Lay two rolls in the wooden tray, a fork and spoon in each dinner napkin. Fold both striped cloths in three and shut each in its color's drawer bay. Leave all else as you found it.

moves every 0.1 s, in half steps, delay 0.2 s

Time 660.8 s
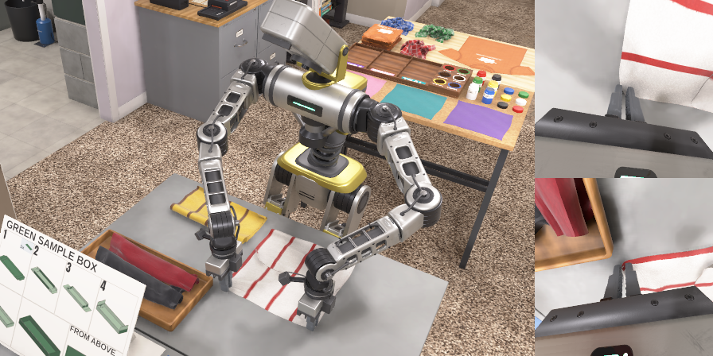C538 R488789500506600497546500589007e473717571 L544790471500600499551500586008e605713502

R500508503
R501508504 L504508504
hold
L504510502
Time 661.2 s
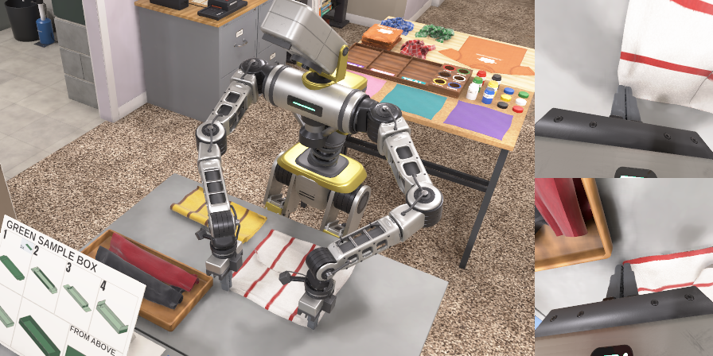C538 R488789501506600496546501589002e472717572 L544790471499600499551501586000e606713502

R500508503
hold
hold
L504508502
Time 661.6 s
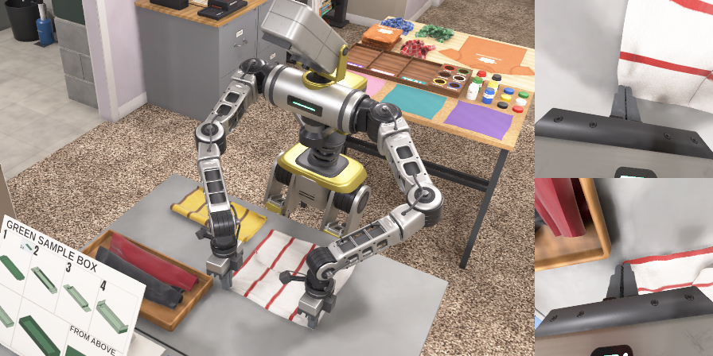C538 R488789501506600496546501589002e472717572 L544790471499600499552501586000e606713502

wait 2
L500500500501500499506
L503498500501500499513
L503492500
L503484503500500500512
L503482506499500501500
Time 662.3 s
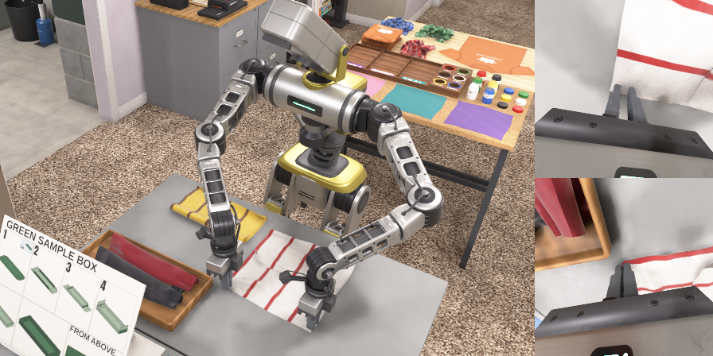C538 R488789501506600496546500589002e472717572 L545789472500600500552500586013e607712502

L504484507497500503506
L504490507
L504496507497500500500
hold
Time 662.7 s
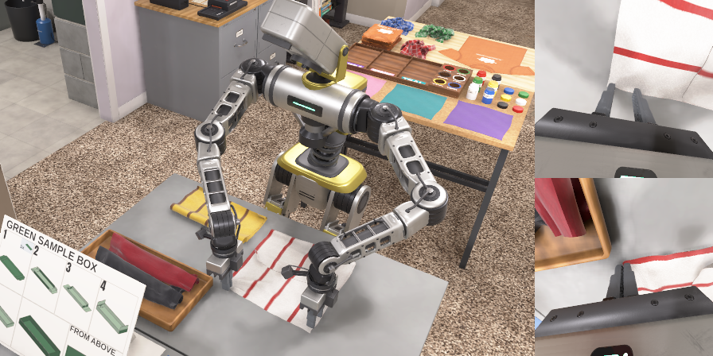C538 R488789501506600496546500589002e472717572 L545785473499600498552502586031e610711502

hold
hold
L500500500
L499500499500500500503
L496500496503500500500
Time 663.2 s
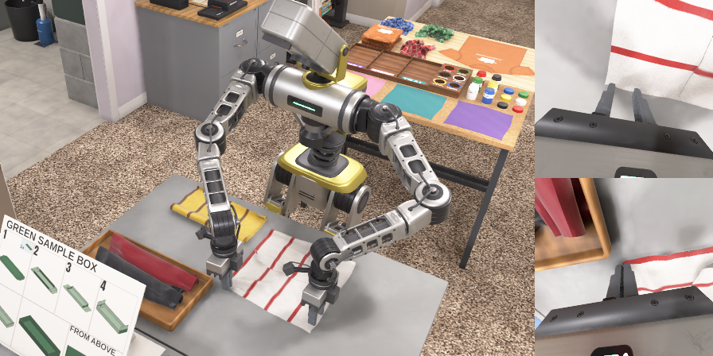C538 R488789501506600496546500589002e472717572 L546785474499600497552503586031e610711502

L495502491503500500494
L493504490503500497500
L490508487503500497500
L492512488
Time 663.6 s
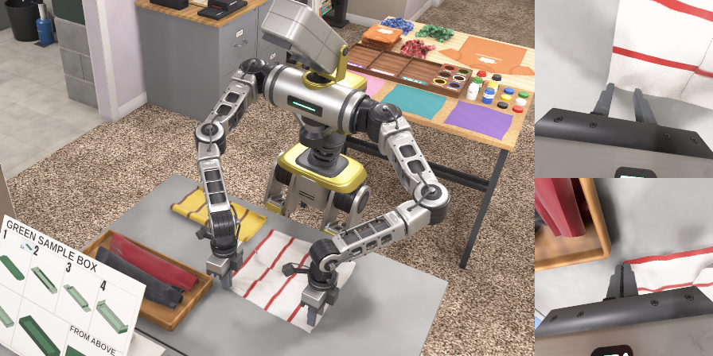C538 R488789501506600496546500589002e472717572 L545785472499600498551502586028e608711502

L495516494501500499500
L497514497
L499512499
L499508499
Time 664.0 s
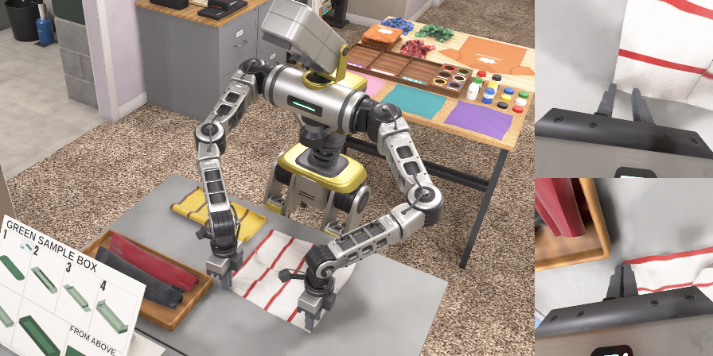C538 R488789501506600496546500589002e472717572 L544788471501600500551500586028e605713501

hold
hold
hold
L501502499
L501506499
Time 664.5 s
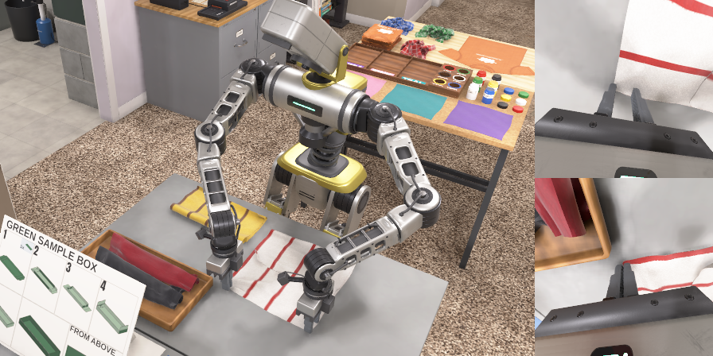C538 R488789501506600496546500589002e472717572 L543789471501600500552500586028e605713501

L500508500
L499508501500500500497
L500510500500500500509
hold
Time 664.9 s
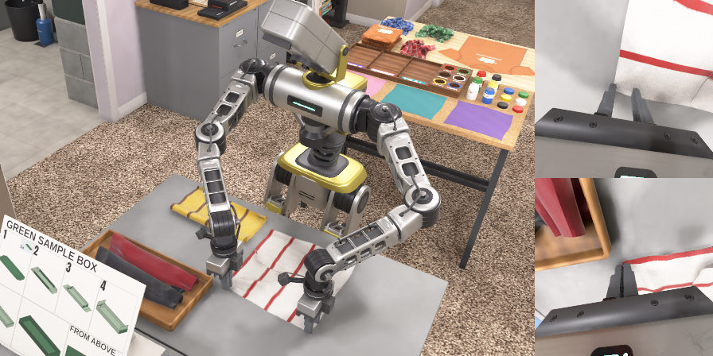C538 R488789501506600496546501589002e472717572 L543790470500600500552500586025e605713502

L501510501501500499496
hold
L501508501
hold
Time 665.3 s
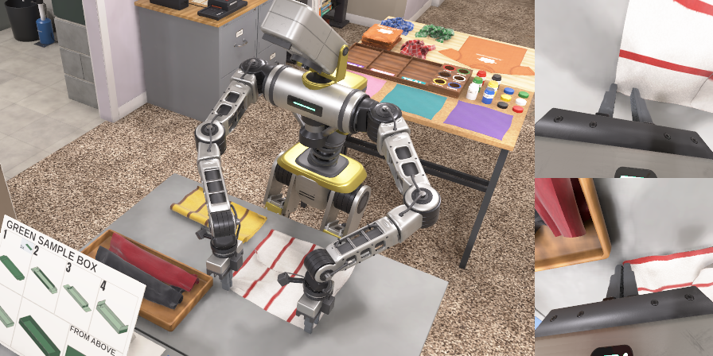C538 R488789501506600496546501589002e472717572 L543790470500600500551500586023e604713502

L500508500500500500495
hold
hold
L503510500
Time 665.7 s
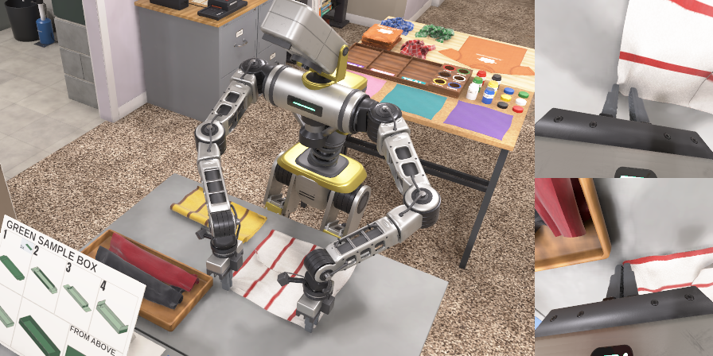C538 R488789501506600496546501589002e472717572 L543790470500600500552500586018e604713502

L503510500501500499496
hold
L501508501
hold
L501508499500500500495
hold
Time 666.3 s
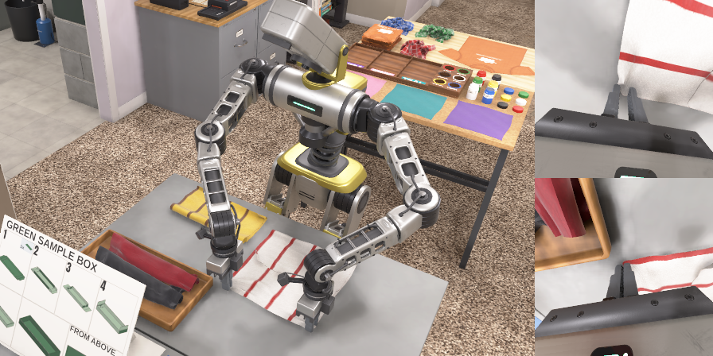C538 R488789501506600496546501589002e472717572 L543790470500600500552500586015e604713502

L503510500
hold
L503508500501500499497
hold
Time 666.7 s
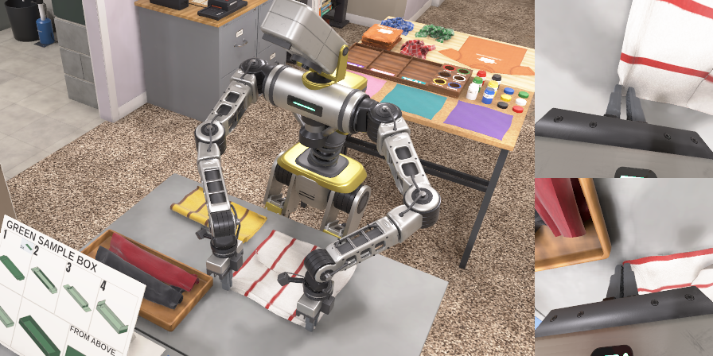C538 R488789501506600496546501589002e472717572 L543790470500600500552500586010e605713502

L503510500500500500497
hold
L503508500
hold
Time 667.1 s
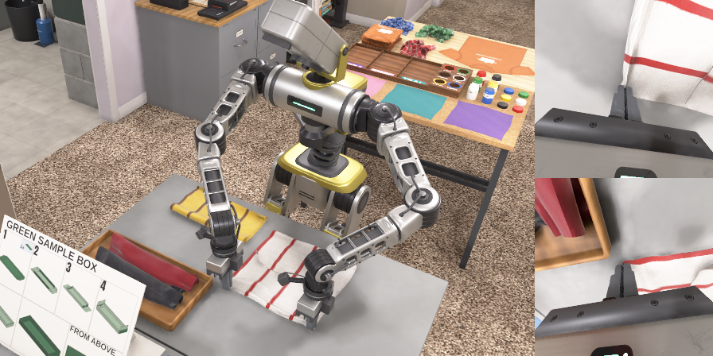C538 R488789501506600496546501589002e472717572 L543790470499600500552500586002e605713502

hold
L503510500
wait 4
R500498503501502499500 L503498500500496497500
R501486504501504499500 L503486503500494497500
R504468507501504501500 L503470506500496500500
R507456510501504501500 L504458510500496500500
R510456513 L508456512
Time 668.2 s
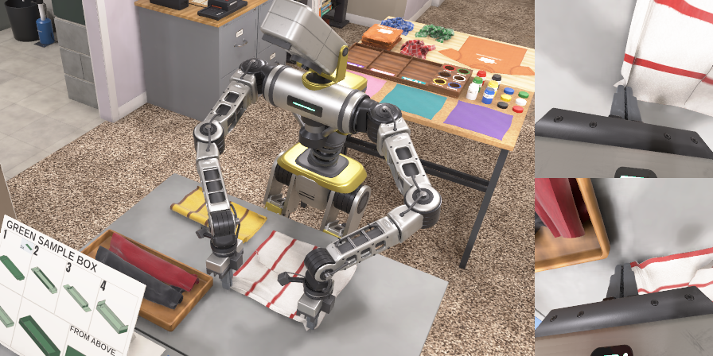C538 R488787502507600497547500588002e469715572 L544788471501600500549500587002e606712502

R509458516499502501500 L509458516499500501500
R512460519497502503500 L512460519
R513460523498502504500 L514460520497500503500
R516464526498500504500 L513464523497500503500
